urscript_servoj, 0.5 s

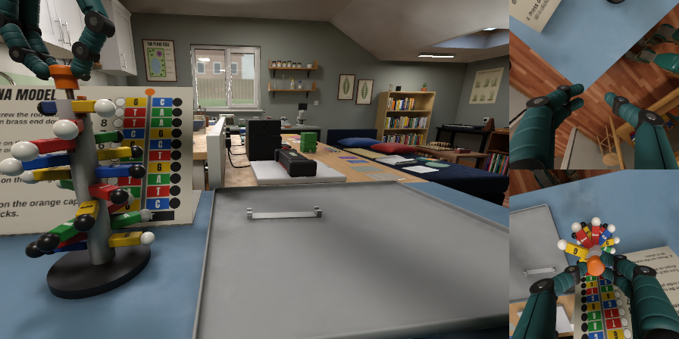R joints 145 24 -119 61 -35 79 164, 526 46 264, 1 0 -100, 42 91 1, 16, tips 0 -17 144, 12 16 146, -12 17 146. L joints 110 85 -68 97 -71 106 -115, 464 333 291, 0 1 -100, -91 -42 0, 30, tips 0 24 145, 12 -23 147, -12 -23 147. Torso joints 447. Base. Head -24 15. Camera 191 -38 217, 88 -39 -26, -40 -91 0
servoj([2.5293, 0.4126, -2.0773, 1.0600, -0.6127, 1.3736, 2.8560]) # right
rq_move(223) # right
set_thumb([0.000, -0.017, 0.144]) # right
set_index([0.012, 0.016, 0.146]) # right
set_middle([-0.012, 0.017, 0.146]) # right
servoj([1.9201, 1.4865, -1.1843, 1.6879, -1.2449, 1.8432, -2.0128]) # left
rq_move(195) # left
set_thumb([0.000, 0.024, 0.145]) # left
set_index([0.012, -0.023, 0.147]) # left
set_middle([-0.012, -0.023, 0.147]) # left
set_torso([0.447])
set_base([0.000, 0.000, 0.0000])
set_head([-0.4158, 0.2623])

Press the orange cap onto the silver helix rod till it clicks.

servoj([2.5194, 0.4122, -2.0810, 1.0754, -0.6185, 1.3518, 2.8614]) # right
rq_move(252) # right
set_thumb([0.000, 0.005, 0.134]) # right
set_index([0.012, -0.002, 0.139]) # right
set_middle([-0.012, -0.003, 0.137]) # right
servoj([1.9199, 1.4856, -1.1846, 1.6859, -1.2455, 1.8432, -2.0140]) # left
